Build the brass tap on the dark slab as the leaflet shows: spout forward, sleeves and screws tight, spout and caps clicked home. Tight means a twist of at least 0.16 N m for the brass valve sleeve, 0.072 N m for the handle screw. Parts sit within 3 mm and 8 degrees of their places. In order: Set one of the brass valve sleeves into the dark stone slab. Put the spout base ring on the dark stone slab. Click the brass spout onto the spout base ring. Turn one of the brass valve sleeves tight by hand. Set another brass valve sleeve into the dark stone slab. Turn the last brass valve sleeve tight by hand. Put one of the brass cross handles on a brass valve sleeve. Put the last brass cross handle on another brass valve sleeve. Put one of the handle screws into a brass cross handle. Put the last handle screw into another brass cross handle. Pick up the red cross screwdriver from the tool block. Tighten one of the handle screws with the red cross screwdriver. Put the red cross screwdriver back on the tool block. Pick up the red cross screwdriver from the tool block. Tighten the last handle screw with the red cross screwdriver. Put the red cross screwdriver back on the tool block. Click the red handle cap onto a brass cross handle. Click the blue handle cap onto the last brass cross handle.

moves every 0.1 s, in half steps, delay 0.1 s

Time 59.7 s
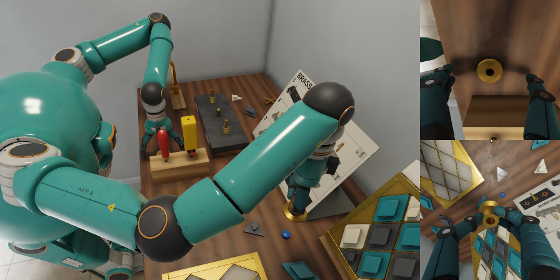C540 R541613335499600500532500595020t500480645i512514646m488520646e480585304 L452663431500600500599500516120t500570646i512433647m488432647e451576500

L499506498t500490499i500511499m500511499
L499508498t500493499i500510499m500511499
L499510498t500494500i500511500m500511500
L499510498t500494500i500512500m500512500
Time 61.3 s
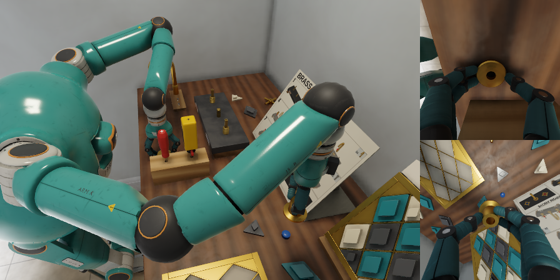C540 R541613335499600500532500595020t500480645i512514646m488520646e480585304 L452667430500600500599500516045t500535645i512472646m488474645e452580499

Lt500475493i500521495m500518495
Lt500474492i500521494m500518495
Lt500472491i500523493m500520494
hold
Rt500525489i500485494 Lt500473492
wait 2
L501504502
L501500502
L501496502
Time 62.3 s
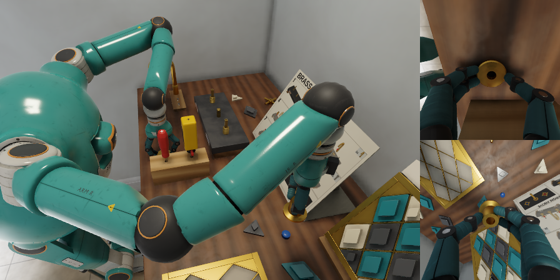C540 R541613335499600500532500595020t500480645i512514646m488520646e480585304 L452667430500600500599500516042t500533644i512473646m488475646e452579499

L499492503t500476493
L499494503t500486496i500515496m500513496
L501494502t500493499i500509498m500506499
L501492502t500494499i500508499m500506500
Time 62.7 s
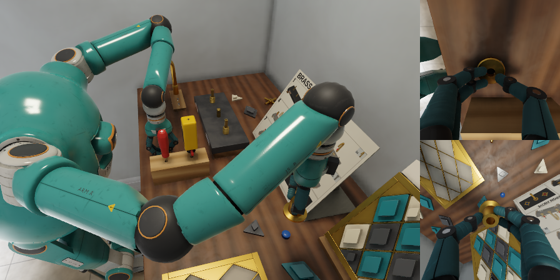C540 R541613335499600500532500595020t500480645i512514646m488520646e480585304 L452665430500600500599500516007t500514640i512490642m488490641e452578500

L498492501t500495500i500507500m500506500
Lt500505505i500496505m500496504
Lt500506506i500496505m500496505
Lt500504505i500498504m500497504
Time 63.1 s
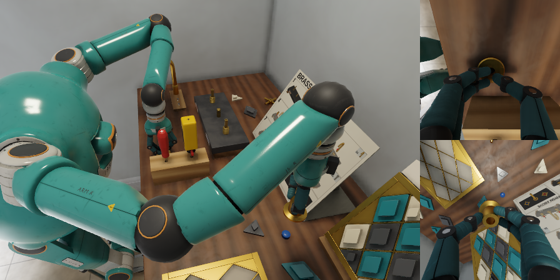C540 R541613335499600500532500595020t500480645i512514646m488520646e480585304 L452664431500600500599500516010t500517644i512490646m488490645e451577500

Lt500498501i500503501m500502501
Lt500495500i500505500m500505500
Lt500494500i500506500m500505500
Lt500495500i500504500m500505500
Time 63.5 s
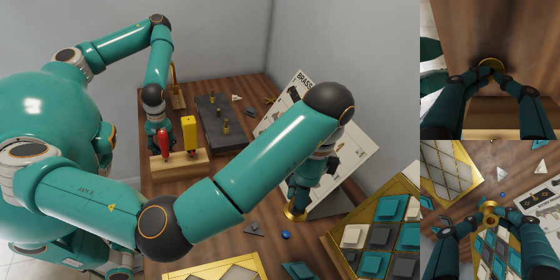C540 R541613335499600500532500595020t500480645i512514646m488520646e480585304 L452664431500600500599500516003t500513646i512493647m488493647e451577500

Lt500502500i500492500m500493500
Lt500512500i500482500m500483500
Lt500521500i500476500m500476500
Lt500523500i500474500m500476500
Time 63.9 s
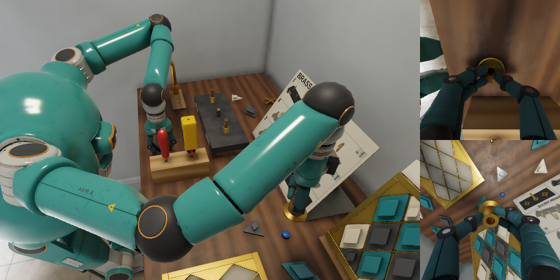C540 R541613335499600500532500595020t500480645i512514646m488520646e480585304 L452664431500600500599500516024t500522646i512481647m488481647e451577500

Lm500482500
hold
hold
hold
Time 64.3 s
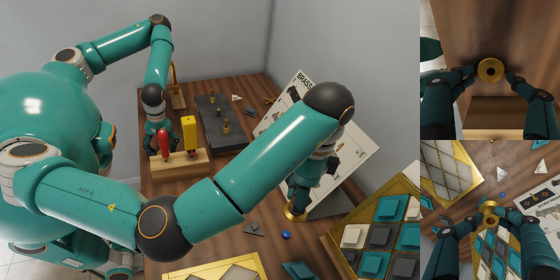C540 R541613335499600500532500595020t500480645i512514646m488520646e480585304 L452664431500600500599500516058t500538646i512463647m488463647e451577500

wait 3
L499502503
L500504504499500503500
L500508507
L500510504
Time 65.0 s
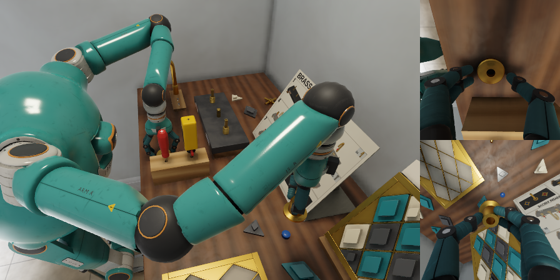C540 R541613335499600500532500595020t500480645i512514646m488520646e480585304 L452665431498600500599502516058t500538646i512462647m488463647e451578501

L501510502e501500497
L502510499
L502508499
L500510500
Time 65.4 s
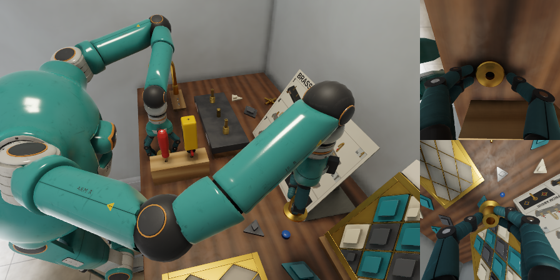C540 R541613335499600500532500595020t500480645i512514646m488520646e480585304 L452667432498600500599502516058t500538646i512462647m488463647e451579500

L500508500
L500510500t500501500
hold
L498512501t500502500
Lm500499500
hold
Lt500502501
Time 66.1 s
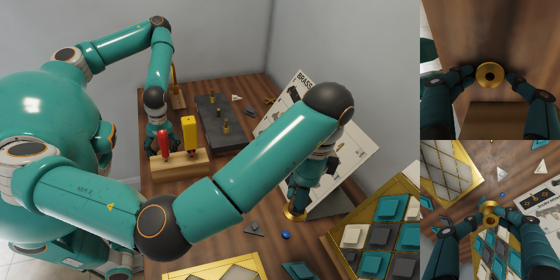C540 R541613335499600500532500595020t500480645i512514646m488520646e480585304 L452667432499600500599501516058t500538645i512463646m488463646e451579500

L500510500
L500508500m500498501
L500506500t500497501i500504501m500503501
Lt500496500i500505500m500505500
Lt500495500
Lt500499500i500501500m500501500
Lt500488498i500508499m500507499
L497506499t500478495i500516497m500515497
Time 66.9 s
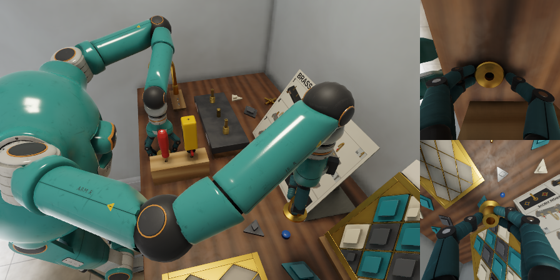C540 R541613335499600500532500595020t500480645i512514646m488520646e480585304 L452667432499600500599501516054t500537645i512466646m488466646e451579500

Lt500473493i500520496m500519496
Lt500481495i500514497m500514497
Lt500487497i500510498m500510498
Lt500494500i500505500m500505500
Lt500499500i500501500m500501500
hold
L498504501t500499500i500501500m500501500
L498500501t500498500i500502500m500502500
L499498503t500497500i500503500m500503500
